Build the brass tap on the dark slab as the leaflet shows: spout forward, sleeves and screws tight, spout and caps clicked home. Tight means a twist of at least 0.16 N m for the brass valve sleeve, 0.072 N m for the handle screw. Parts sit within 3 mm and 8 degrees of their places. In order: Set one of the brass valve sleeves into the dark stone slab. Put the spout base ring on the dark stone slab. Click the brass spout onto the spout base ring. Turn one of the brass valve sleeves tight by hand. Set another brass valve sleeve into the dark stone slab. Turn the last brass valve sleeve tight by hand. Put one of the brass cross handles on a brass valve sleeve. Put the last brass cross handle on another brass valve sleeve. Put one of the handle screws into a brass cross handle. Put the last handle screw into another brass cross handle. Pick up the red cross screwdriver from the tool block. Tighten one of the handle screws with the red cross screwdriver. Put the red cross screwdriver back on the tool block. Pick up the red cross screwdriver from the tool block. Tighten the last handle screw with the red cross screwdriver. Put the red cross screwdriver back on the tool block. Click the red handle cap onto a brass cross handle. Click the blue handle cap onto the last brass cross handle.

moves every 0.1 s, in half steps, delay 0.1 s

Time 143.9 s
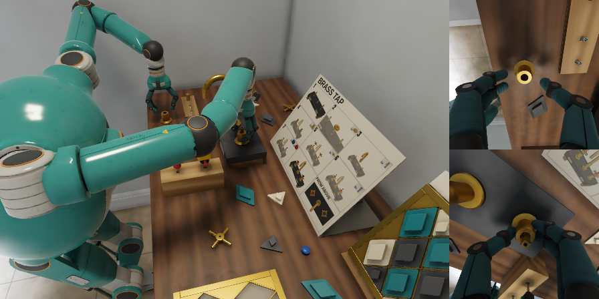C540 R510647444500600500560500420022t500480645i512519646m488519646e481596376 L434654501500600500599500511052t500535645i512466646m488466646e371572532

R502500499499590498500
R502500499500570500500
R502500499500544500500
hold
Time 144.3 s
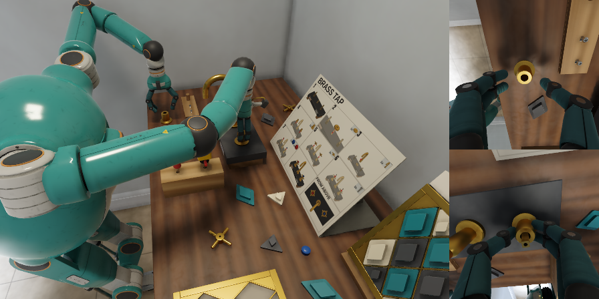C540 R511648445500600500504500400022t500480645i512520646m488519646e481597377 L434654501500600500599500511052t500535645i512466646m488466646e371572532

R502500499500504500500
hold
hold
Rt500509497i500494498m500494498
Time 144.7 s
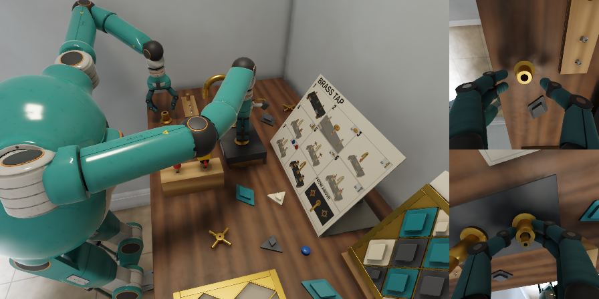C540 R511648445500600500499500400024t500479646i512520646m488520646e481597377 L434654501500600500599500511052t500535645i512466646m488466646e371572532

Rt500501500i500499500m500499500
Rt500498500i500501500m500501500
Rt500497500i500503500m500503500
Rt500497500i500504500m500504500
R500500500t500492500i500508500m500508500
Ri500506500
hold
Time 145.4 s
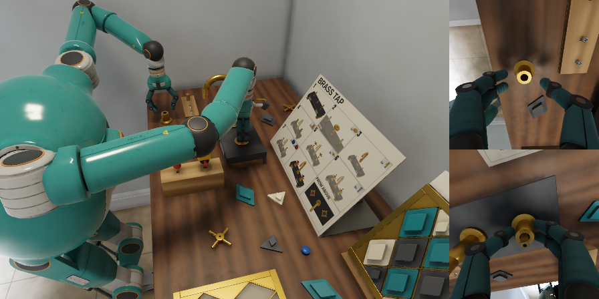C540 R511648444500600500499500400036t500473646i512526646m488526646e481597377 L434654501500600500599500511052t500535645i512466646m488466646e371572532

Ri500502500
hold
R500500500500488500500
R500500500500468500500
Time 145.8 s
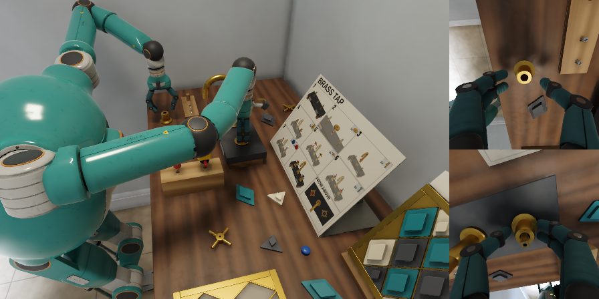C540 R511648444500600500503500400042t500469646i512529646m488529646e481597376 L434654501500600500599500511052t500535645i512466646m488466646e371572532

R500500500500444500500
R500500500500418500500e502490496
R500500500500404500500
R500500500500400500500
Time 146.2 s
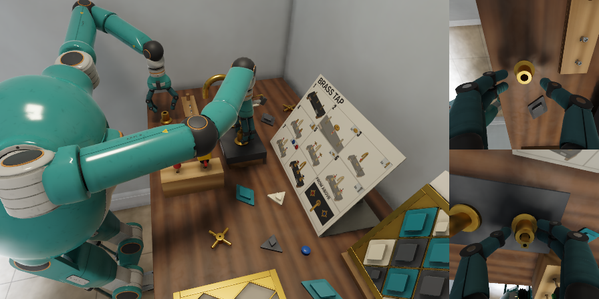C540 R511648444500600500556500417042t500469646i512529646m488529646e481595376 L434654501500600500599500511052t500535645i512466646m488466646e371572532

R500500500500398500500
R500500500500398500500
R502500499500398500500
R500500500500398500500e500492500
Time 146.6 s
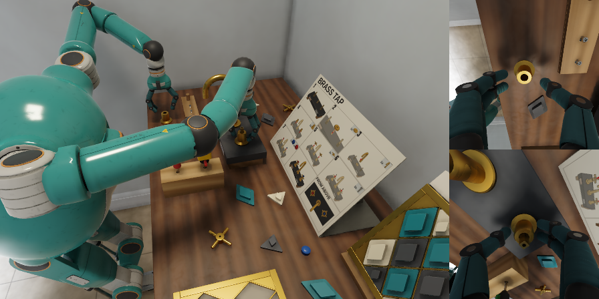C540 R511648444500600500598500479042t500469646i512529646m488529646e481596376 L434654501500600500599500511052t500535645i512466646m488466646e371572532

R500500500500398500500
R500498500500400500500
R500500500498400501500
R500498500498398501500
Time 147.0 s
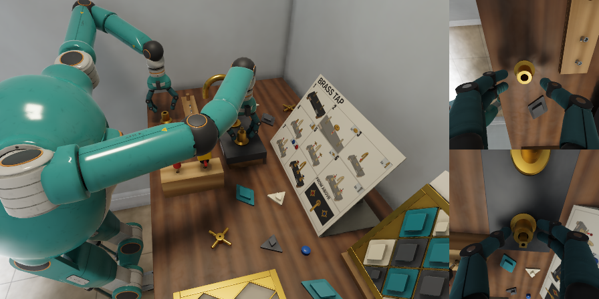C540 R511647444500600500585500553042t500469646i512529646m488529646e481595376 L434654501500600500599500511052t500535645i512466646m488466646e371572532

R498498501500398500500
R500500500500398500500e502494496
R500500500500398500500
R500500500500398500500
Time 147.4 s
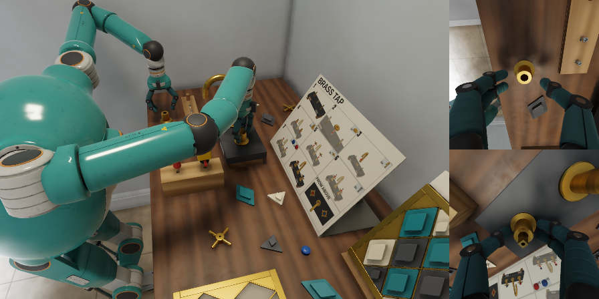C540 R511647444501600500524500597042t500469646i512529646m488529646e481594376 L434654501500600500599500511052t500535645i512466646m488466646e371572532

R498500501498398501500
R499502498498398501500
R498500501500398500500e500494500
R500500500500398500500
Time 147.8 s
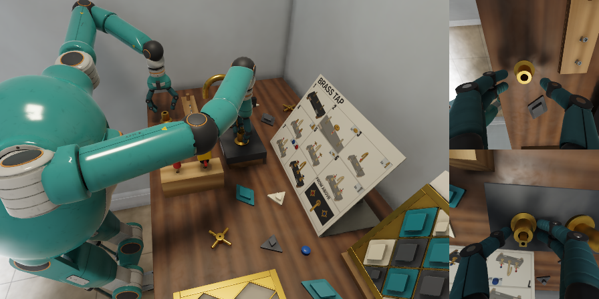C540 R511647444500600500450500587042t500469646i512529646m488529646e481594376 L434654501500600500599500511052t500535645i512466646m488466646e371572532

R501500502500398500500
R500502500500400500500
R500500500500398500500
R500498500500398500500e500492500
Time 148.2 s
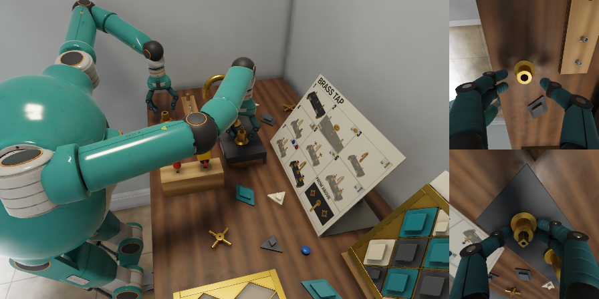C540 R511647444500600500404500527042t500469646i512529646m488529646e481594376 L434654501500600500599500511052t500535645i512466646m488466646e371572532

R500500500500400500500
R500500500500400500500
R500502500498398501500
R500500500500398500500
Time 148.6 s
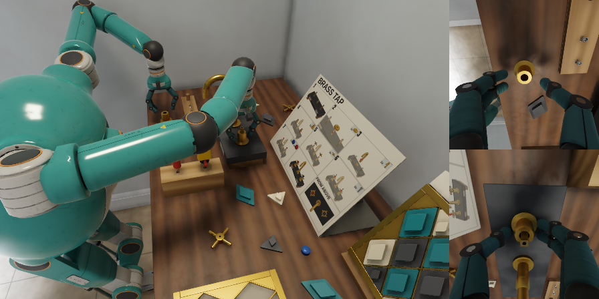C540 R511647444500600500412500453042t500469646i512529646m488529646e481593376 L434654501500600500599500511052t500535645i512466646m488466646e371571532

R500500500500410500500
R502500499500430500500
R501500502500456500500e500492500
R501500502500480500500
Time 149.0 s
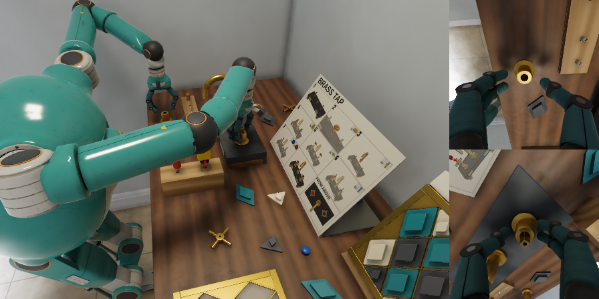C540 R511647445500600500448500415042t500469646i512529646m488529646e481593376 L434654501500600500599500511052t500535645i512466646m488466646e371572532

hold
hold
hold
Rt500506499i500496500m500496500
hold
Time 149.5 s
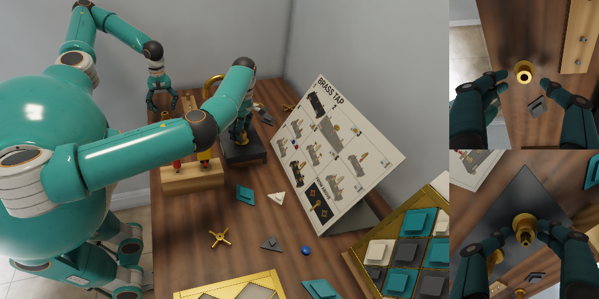C540 R511647445500600500450500414041t500470646i512528646m488529646e481592376 L434654501500600500599500511052t500535645i512466646m488466646e371572532

Rt500505500i500496500m500496500
Rt500504500i500496500m500496500
Rt500504500i500496500m500496500
Rt500505500i500496500m500496500
Rt500504500i500496500m500496500
Rt500502500i500496500m500496500
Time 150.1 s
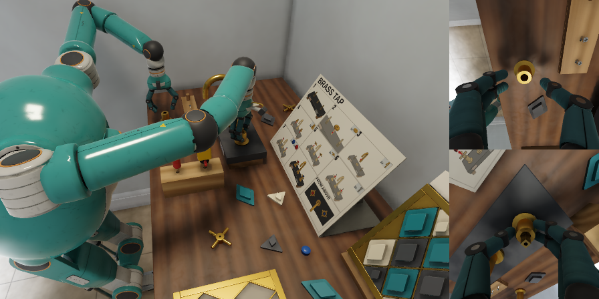C540 R511647445500600500450500414026t500479646i512522646m488522646e481592376 L434654501500600500599500511052t500535645i512466646m488466646e371572532

R500500500500512500500t500501500i500500501m500500501
R500500500500532500500t500507498i500496499m500496499
R500502500500558500500t500514495i500491497m500491497
R499502498500582500500t500518493i500487495m500487495
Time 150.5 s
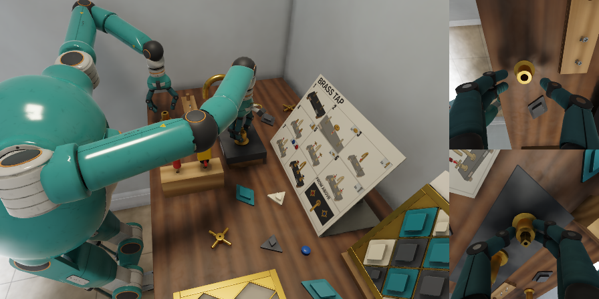C540 R511647445500600500430500428023t500480645i512521647m488521647e481593376 L434654501500600500599500511052t500535645i512466646m488466646e371572532

R499500498500596500500t500516493
R498500501500602500500t500517493i500487496m500488496
R498500501500602500500e499496503
R498500501500602500500m500488496
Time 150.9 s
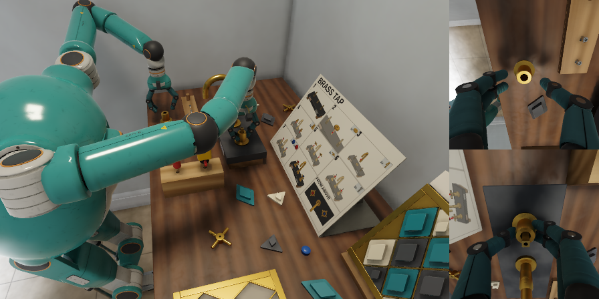C540 R511648444500600500400500494022t500481645i512520646m488520646e481593376 L434654501500600500599500511052t500535645i512466646m488466646e371572532

R498500504500602500500
R498500504500602500500
R498500504502602499500
R498500504502600499500e502498499
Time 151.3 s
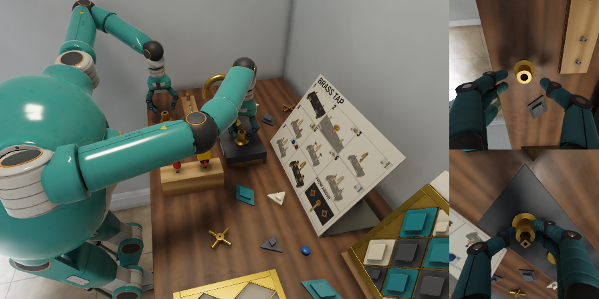C540 R511648444500600499424501565022t500480645i512520646m488519646e481594376 L434654501500600500599500511052t500535645i512466646m488466646e371572532

R498500504500602500500
R498500504500602500500
R499500505502602499500
R499500505502600499500
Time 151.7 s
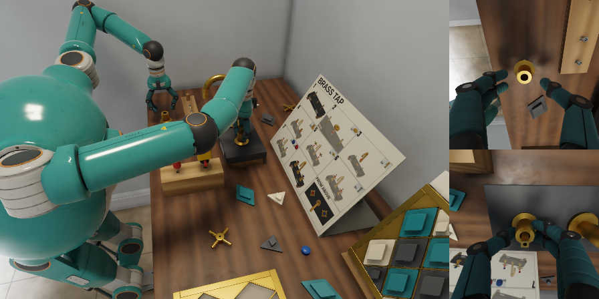C540 R511648444500600499491501600022t500480645i512519646m488519646e481594376 L434654501500600500599500511052t500535645i512466646m488466646e371572532

R499500505502602499500e500496500
R499500505502602499500
R500500504502600499500
R500500504502600499500
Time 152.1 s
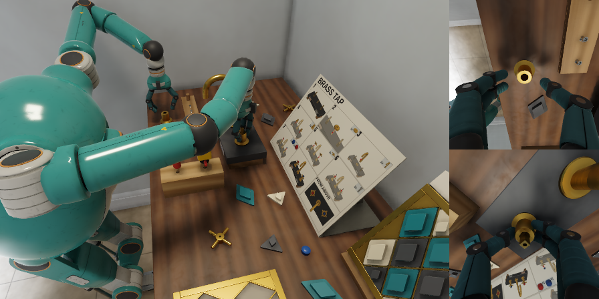C540 R511648444500600500563500578022t500480645i512519646m488519646e481594376 L434654501500600500599500511052t500535645i512466646m488466646e371572532

R500500504500602500500
R502500503500602500500e499498503
R502502503502602499500
R502502503502602499500
